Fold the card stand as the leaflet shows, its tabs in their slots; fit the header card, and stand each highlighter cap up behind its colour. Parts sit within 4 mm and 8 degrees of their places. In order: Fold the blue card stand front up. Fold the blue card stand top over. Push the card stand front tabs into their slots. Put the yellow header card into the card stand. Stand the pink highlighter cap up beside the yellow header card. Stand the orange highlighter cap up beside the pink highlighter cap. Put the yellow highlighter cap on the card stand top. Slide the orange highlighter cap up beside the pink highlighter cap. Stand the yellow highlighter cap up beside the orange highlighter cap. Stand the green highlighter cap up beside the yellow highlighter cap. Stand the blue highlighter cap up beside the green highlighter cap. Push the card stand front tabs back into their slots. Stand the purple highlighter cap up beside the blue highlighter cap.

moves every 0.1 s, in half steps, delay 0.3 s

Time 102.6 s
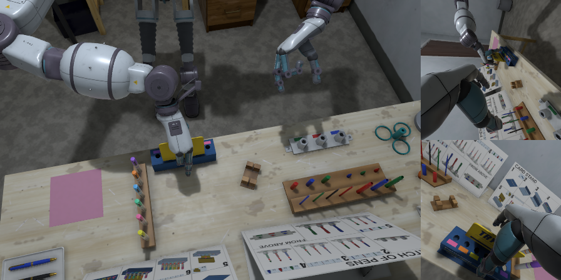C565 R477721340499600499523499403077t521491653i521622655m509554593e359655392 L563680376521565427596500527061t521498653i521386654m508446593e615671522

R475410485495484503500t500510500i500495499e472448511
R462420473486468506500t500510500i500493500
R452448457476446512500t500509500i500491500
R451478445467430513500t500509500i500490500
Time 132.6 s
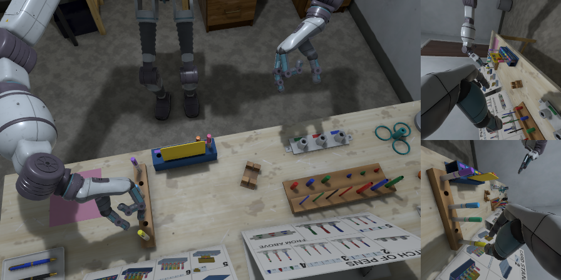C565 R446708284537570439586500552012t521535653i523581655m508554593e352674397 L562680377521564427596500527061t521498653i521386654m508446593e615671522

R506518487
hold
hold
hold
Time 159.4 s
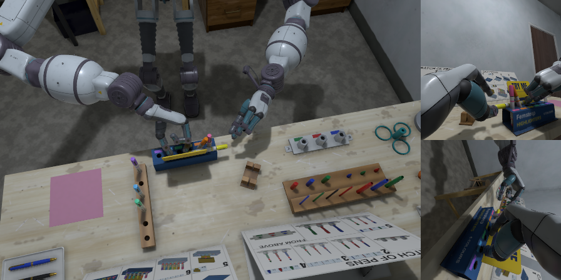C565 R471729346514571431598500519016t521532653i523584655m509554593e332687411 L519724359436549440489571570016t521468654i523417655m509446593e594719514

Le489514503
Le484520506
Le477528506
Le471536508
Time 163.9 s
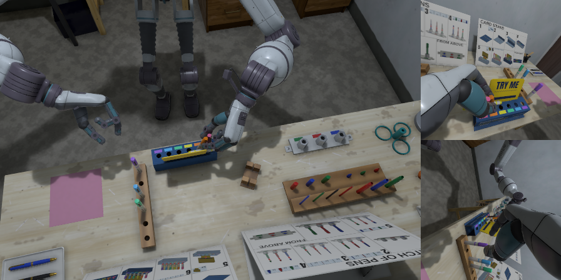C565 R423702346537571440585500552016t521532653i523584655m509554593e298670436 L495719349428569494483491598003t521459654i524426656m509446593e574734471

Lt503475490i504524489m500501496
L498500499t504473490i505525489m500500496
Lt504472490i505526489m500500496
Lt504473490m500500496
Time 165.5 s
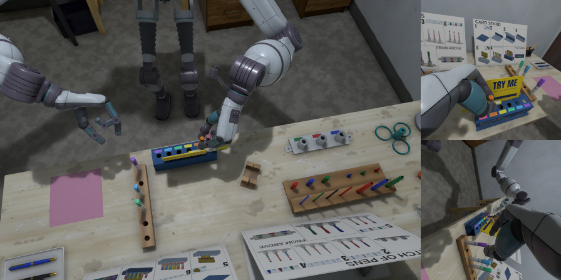C565 R423702346537571440585500552016t521532653i523584655m509554593e298670436 L493718349441580496482492598000t521457653i524429655m509445579e574730463

L498506499
hold
hold
L500500500
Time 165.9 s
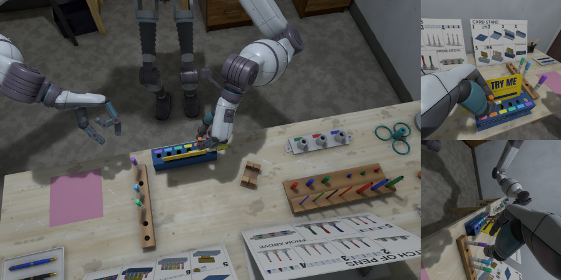C565 R423702346537571440585500552016t521532653i523584655m509554593e298670436 L491718348447585496481493598000t521457653i524429655m509445579e574728459

L500496500
L498494501497500497500
L495494505493500494500
L494496507492500491500
L494498507492500491500
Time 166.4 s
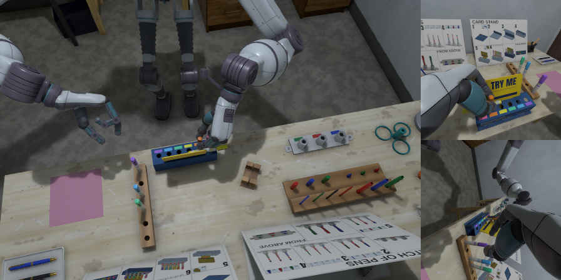C565 R423702346537571440585500552016t521532653i523584655m509554593e298670436 L491718348447585496481493598000t521457653i524429655m509445579e574728458

L496502505
L498506501499500498500
L500506500
L500504500
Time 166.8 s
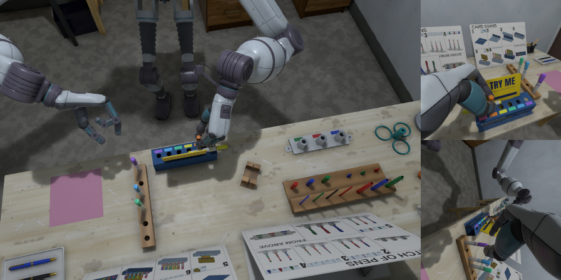C565 R423702346537571440585500552016t521532653i523584655m509554593e298670436 L490717349452587491481499598000t521457653i524429655m509445579e574728459

hold
L500502500
hold
hold
Lt502486496i502514495
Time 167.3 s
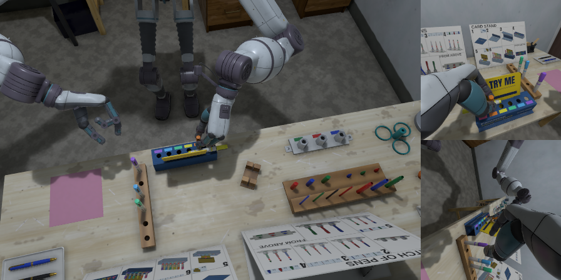C565 R423702346537571440585500552016t521532653i523584655m509554593e298670436 L490718350453588491481500598000t521457653i524429655m509445579e574728459

Lt500501500i500501500
Li500499500
hold
Lt500500499i500499500
Lt500501500
Lt500505500i499495500m500500501
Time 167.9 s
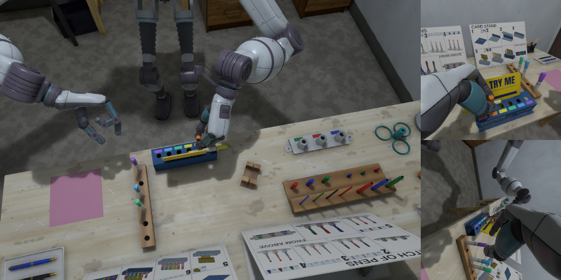C565 R423702346537571440585500552016t521532653i523584655m509554593e298670436 L490718349453588491481500598002t521459653i524427655m509445579e574728459

Lt501509500i499490499m500503504
Li499489499m500501509
Lt500504500i499494499m500501507
Li499498500
Lm500500503
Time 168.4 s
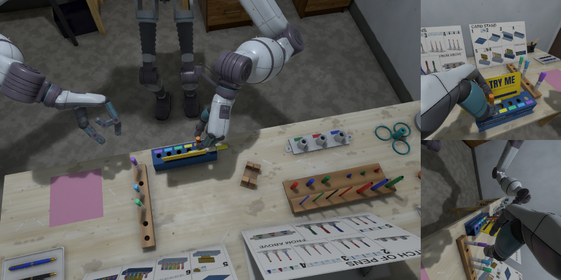C565 R423702346537571440585500552016t521532653i523584655m509554593e298670436 L490718349453588491481499598011t521465653i523420655m509447582e574728459

Lm500500504
Li500501500m500499505
L504494501m500499506
L510482501m500498506
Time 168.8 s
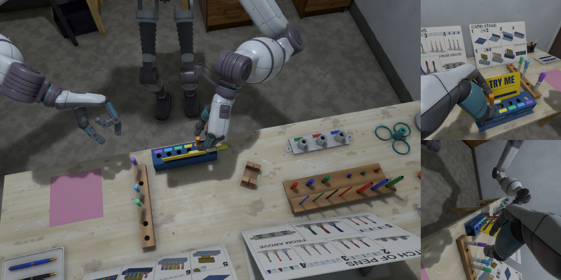C565 R423702346537571440585500552016t521532653i523584655m509554593e298670436 L490718350453588491481500598016t521468653i523416655m509447588e574728459

L518466503m499498505
L526452505498500499500m500499500
L540458513489502501500m500500498
L559482521476504504500e559482583
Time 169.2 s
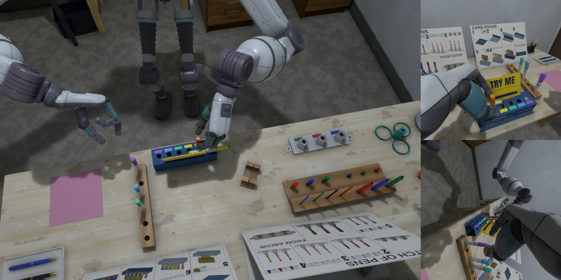C565 R423702346537571440585500552016t521532653i523584655m509554593e298670436 L491716350453588491481500598016t521468653i523417655m509446595e575727459

L571504529465506507500e570488628
L570514530463506506500
L564522531463504506500
L557526527462504508500
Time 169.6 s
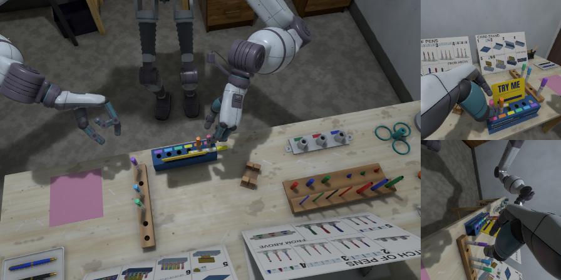C565 R422702346537571440585499552016t521532653i523584655m509554593e298670436 L500710352452586483483510598016t521468653i523417655m509445594e581724465

L552534523459506507500
L546540521456506508500
L530550513454506508500
L512556503452506509500
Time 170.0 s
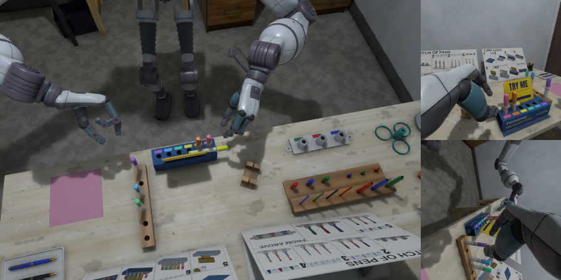C565 R423702346537571440585500552016t521532653i523584655m509554593e298670436 L512713357447577464485534593016t521468653i523417655m509445594e590724491

L495554495454504508500
L490548491462504508500
L491530493476502506500
hold
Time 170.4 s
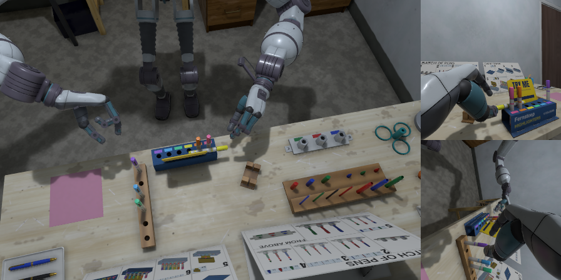C565 R423702346537571440585500552016t521532653i523584655m509554593e298670436 L517721358442560445487561579016t521468653i523417655m509445593e589727511

hold
L498500499
hold
L495504495
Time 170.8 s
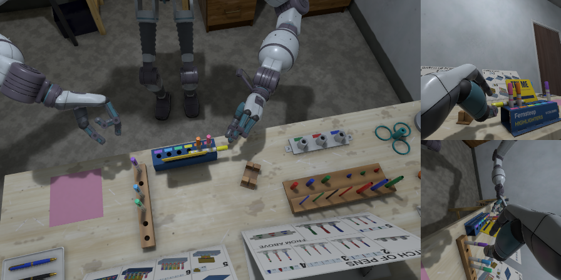C565 R423702346537571440585500552016t521532653i523584655m509554593e298670436 L516726357440549437486571569016t521468653i523417655m509445593e587728513

L491510487500502500500
L483516479
L480520474501504498500
L477522473
